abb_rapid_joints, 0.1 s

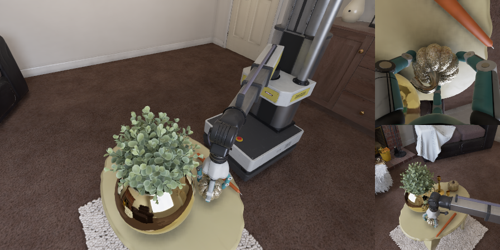R joints -27 156 178 0 -83 -73, 763 370 540, 11 6 -99, -18 98 4, 86, tips 0 -55 147, 43 24 146, -43 24 146. Torso joints 304. Camera 1105 666 1198, -46 -62 -64, -83 56 5
MoveAbsJ [-27.4,155.5,178.4,0.2,-83.1,-72.8], vmax, fine, tool0;
g_MoveTo 86.2;
Set_thumb [0.0,-55.1,147.0];
Set_index [43.0,24.1,146.5];
Set_middle [-42.8,23.7,146.4];
Set_torso [304.1];

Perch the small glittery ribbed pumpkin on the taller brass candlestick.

g_MoveTo 70.3;
Set_thumb [0.0,-46.4,146.9];
Set_index [29.1,16.9,144.7];
Set_middle [-29.5,17.3,144.8];
Set_torso [327.4];
